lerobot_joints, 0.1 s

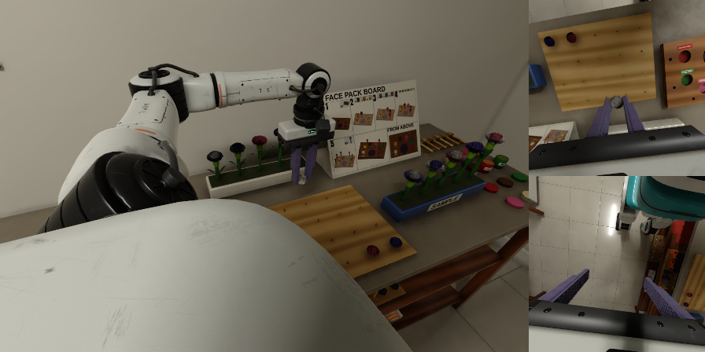R joints 99 42 -62 119 -65 115 -95, 332 -169 372, 0 0 -100, 0 100 0, 128. L joints 41 85 -42 90 -94 89 -87, 391 549 160, 1 -1 -100, -100 1 -1, 28. Torso joints 402. Base. Head 69 39. Camera 101 80 602, 28 72 -63, 93 -36 0
{"right_j1.pos": 99.4, "right_j2.pos": 41.8, "right_j3.pos": -62.1, "right_j4.pos": 119.0, "right_j5.pos": -65.4, "right_j6.pos": 115.3, "right_j7.pos": -95.4, "right_grip.pos": 100, "left_j1.pos": 40.7, "left_j2.pos": 84.7, "left_j3.pos": -41.6, "left_j4.pos": 90.0, "left_j5.pos": -93.7, "left_j6.pos": 88.8, "left_j7.pos": -87.1, "left_grip.pos": 22, "t1.pos": 401.7, "forward.pos": 0.0, "left.pos": 0.0, "turn_left.pos": 0.0, "pan.pos": 68.8, "tilt.pos": 39.0}

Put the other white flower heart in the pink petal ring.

{"right_j1.pos": 99.4, "right_j2.pos": 41.7, "right_j3.pos": -62.2, "right_j4.pos": 118.9, "right_j5.pos": -65.4, "right_j6.pos": 115.3, "right_j7.pos": -95.4, "right_grip.pos": 100, "left_j1.pos": 41.7, "left_j2.pos": 86.8, "left_j3.pos": -40.3, "left_j4.pos": 83.4, "left_j5.pos": -92.5, "left_j6.pos": 90.9, "left_j7.pos": -95.2, "left_grip.pos": 14, "t1.pos": 401.7, "forward.pos": 0.2, "left.pos": 0.0, "turn_left.pos": 0.0, "pan.pos": 68.8, "tilt.pos": 39.0}
